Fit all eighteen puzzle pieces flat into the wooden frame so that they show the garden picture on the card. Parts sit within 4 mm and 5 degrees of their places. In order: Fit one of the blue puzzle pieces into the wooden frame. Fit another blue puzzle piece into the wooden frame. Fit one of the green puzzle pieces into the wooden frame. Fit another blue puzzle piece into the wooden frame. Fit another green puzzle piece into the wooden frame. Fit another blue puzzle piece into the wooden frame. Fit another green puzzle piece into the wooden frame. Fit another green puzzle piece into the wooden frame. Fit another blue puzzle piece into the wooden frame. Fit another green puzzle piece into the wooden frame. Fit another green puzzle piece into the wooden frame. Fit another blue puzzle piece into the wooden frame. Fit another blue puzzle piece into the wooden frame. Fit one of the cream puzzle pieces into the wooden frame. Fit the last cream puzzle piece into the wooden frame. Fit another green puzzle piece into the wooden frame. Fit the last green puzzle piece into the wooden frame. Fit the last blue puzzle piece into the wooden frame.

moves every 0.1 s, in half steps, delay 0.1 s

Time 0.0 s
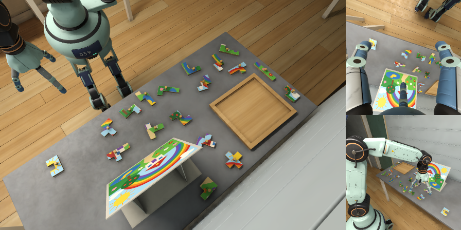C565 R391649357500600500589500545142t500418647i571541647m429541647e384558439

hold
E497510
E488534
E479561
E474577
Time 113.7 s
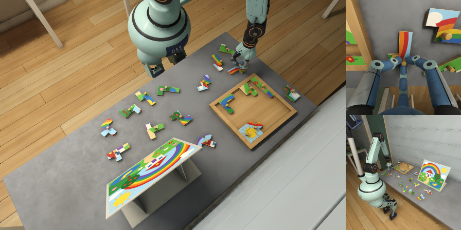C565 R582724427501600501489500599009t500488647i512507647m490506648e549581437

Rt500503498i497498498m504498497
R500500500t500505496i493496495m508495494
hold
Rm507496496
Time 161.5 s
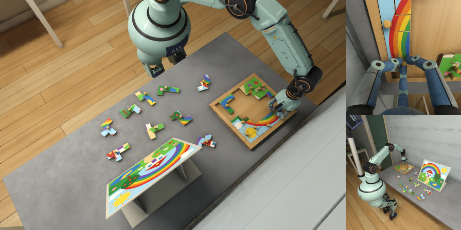C565 R614722360500600499492501600007t500490646i512507646m490505646e556618411

Rt500497500i502501500m497501500
Rt500495500i504502500m496502500
Rt500491500i507504500m493505500
Ri505503500m494504500
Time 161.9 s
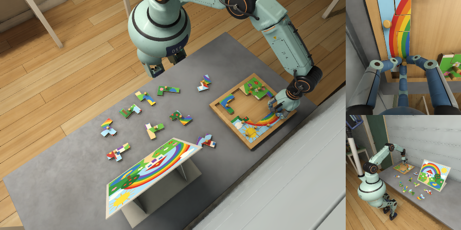C565 R614722361500600499492500600015t500485646i515508646m487507646e556618411

Ri502501500
hold
hold
R500494500
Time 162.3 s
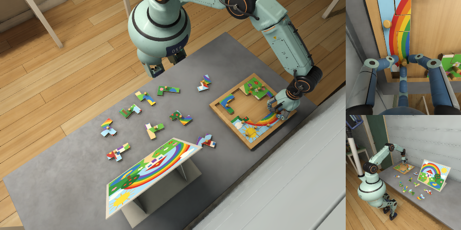C565 R614722361500600499492500600026t500479646i518510646m482510646e556618411

R500488497
R498476499
R497464500
R484456500500502500500
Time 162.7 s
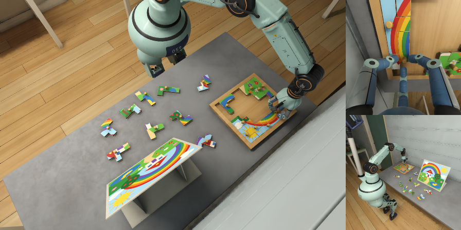C565 R613717360500600499492501600026t500479646i518510646m482510646e555614412

R466458498500508500500
R438470497500518500500
R418486496500526500500
R408496496500532500500
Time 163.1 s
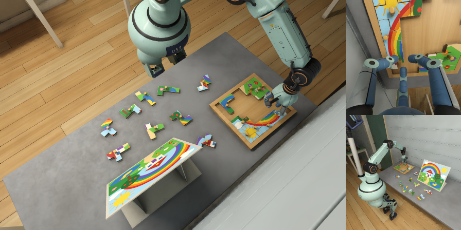C565 R601711360500600499504501600026t500479646i518510646m482510646e548602412

R406500499502534501500
R406500499502534501500
R403498497502534501500
R401498495502534501500
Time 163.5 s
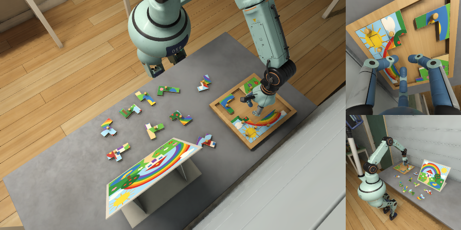C565 R580710359500600500530500595026t500479646i518510646m482510646e538592412

R400500494499536502500
R397502494499536502500
R400502494502534501500
R400502494502534501500
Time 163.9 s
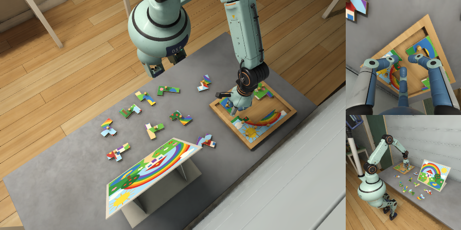C565 R558711358500600499554500584026t500479646i518510646m482510646e528585411

R403500497500534500500
R406498496500534500500
R403498497502536501500
R400500497500536503500
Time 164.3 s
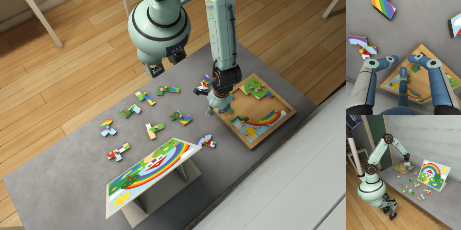C565 R536711357500600500574500567026t500479646i518510646m482510646e518581410

R399500498500536503500
R404500498500534500500
R410502497500534500500
R423506497502534501500
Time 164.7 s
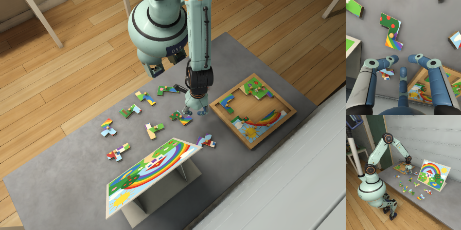C565 R515711357501600500589500545026t500479646i518510646m482510646e509579409

R436512497502530501500
R460522499499522502500
R482530501499512502500
R494528501
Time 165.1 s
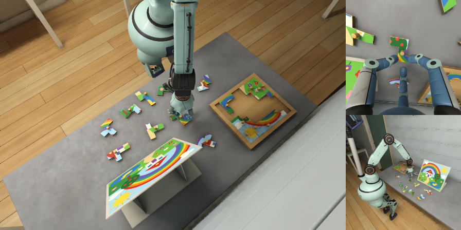C565 R506715356500600500596500529026t500479646i518510646m482510646e505581406

R497518500
R500508500
hold
hold
